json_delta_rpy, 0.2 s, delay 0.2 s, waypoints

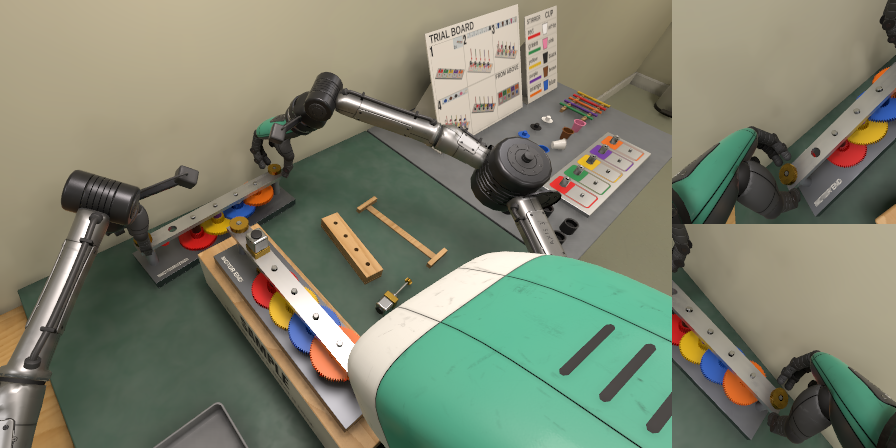R 735 -125 96, 0 -1 -100, 95 32 -1, 39, tips 15 20 124, 24 74 125, 7 73 125, -10 41 66, -21 39 60. L 703 164 94, 0 -1 -100, -100 8 0, 39, tips 15 -20 125, 24 -74 125, 6 -74 125, -10 -41 66, -21 -39 60. Base. Camera 201 189 621, 48 -46 -75, -62 -78 8

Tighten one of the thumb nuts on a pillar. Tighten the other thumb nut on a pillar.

{"right": {"position": {"x": 0.7, "y": -1.1, "z": -2.0}, "rotation": {"roll": 0.6, "pitch": -0.2, "yaw": 34.9}, "thumb": {"thumb_x": 0.1, "thumb_y": 0.1, "thumb_z": 0.0}, "index": {"index_x": 1.2, "index_y": 0.7, "index_z": -0.2}, "middle": {"middle_x": 0.0, "middle_y": -0.1, "middle_z": 0.0}, "ring": {"ring_x": 0.0, "ring_y": 0.1, "ring_z": 0.1}, "little": {"little_x": 0.2, "little_y": -0.1, "little_z": 0.0}}, "left": {"position": {"x": 1.5, "y": 0.2, "z": -0.5}, "rotation": {"roll": 0.5, "pitch": -0.3, "yaw": 38.9}, "grip": 0.41, "thumb": {"thumb_x": 0.1, "thumb_y": 0.4, "thumb_z": 0.0}, "index": {"index_x": -0.1, "index_y": -0.3, "index_z": 0.2}, "middle": {"middle_x": 0.0, "middle_y": -0.1, "middle_z": 0.0}, "little": {"little_x": -0.8, "little_y": -0.1, "little_z": -0.4}}, "base": {"forward": 0.0, "left": 0.2, "turn_left": 0.0}}
